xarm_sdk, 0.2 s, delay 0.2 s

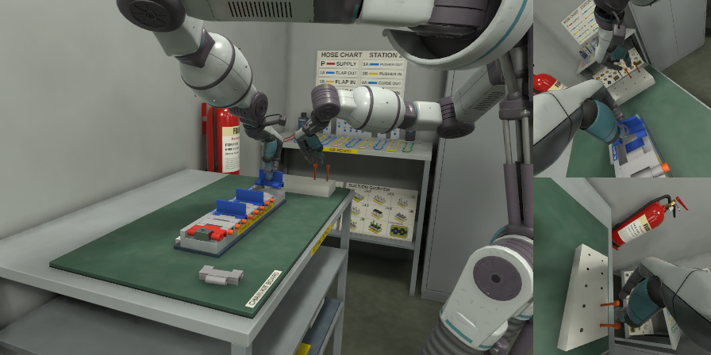R 652 -123 120, -1 -43 -90, 100 -2 0, 9, tips 21 37 153, 24 79 155, 8 55 93. L 599 111 113, 2 -4 -100, -53 85 -4, 0, tips 21 -47 153, 24 -69 155, 8 -55 79. Base. Camera -385 861 424, 77 -58 -25, -59 -80 2
right.set_servo_cartesian([651.6, -123.2, 119.9, 180.0, 25.6, 88.6])
right.set_gripper_position(67)
right.move_thumb(21.4, 37.0, 153.0)
right.move_index(23.5, 79.0, 154.8)
right.move_middle(8.4, 54.6, 93.2)
left.set_servo_cartesian([598.8, 110.8, 113.3, -177.5, 0.0, -148.3])
left.set_gripper_position(0)
left.move_thumb(21.4, -47.3, 153.2)
left.move_index(24.5, -68.5, 155.0)
left.move_middle(8.5, -55.4, 78.8)
base.move(0.0, 0.0, 0.0)

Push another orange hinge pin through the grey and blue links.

right.set_servo_cartesian([652.4, -123.7, 105.2, 179.9, 25.6, 88.7])
right.set_gripper_position(7)
right.move_thumb(21.4, 43.2, 153.1)
right.move_index(24.1, 72.1, 154.8)
right.move_middle(8.2, 54.5, 93.6)
left.set_servo_cartesian([596.4, 118.8, 90.6, -177.5, -0.1, -148.6])
left.set_gripper_position(2)
left.move_thumb(22.8, -54.7, 151.0)
left.move_index(25.5, -60.3, 152.4)
left.move_middle(8.5, -55.4, 78.6)
base.move(0.1, 0.1, 0.0)
